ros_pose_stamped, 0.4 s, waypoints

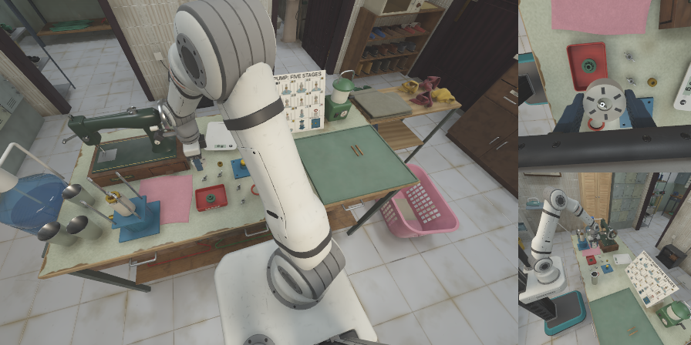R 510 201 217, 0 0 -100, 100 -4 0, 52. Base. Camera -7 128 802, 56 -17 -81, -30 -96 0
pose: {position: {x: 0.5098, y: 0.2006, z: 0.2171}, orientation: {x: 0.722, y: 0.692, z: -0.001, w: 0.002}}
gripper: {position: 0.0523}
base: {forward: 0.0000, left: 0.0000, turn_left: 0.000}

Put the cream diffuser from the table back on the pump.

pose: {position: {x: 0.4821, y: 0.3317, z: 0.2883}, orientation: {x: 0.722, y: 0.692, z: 0.000, w: 0.000}}
gripper: {position: 0.0428}
base: {forward: 0.0001, left: 0.0000, turn_left: 0.000}
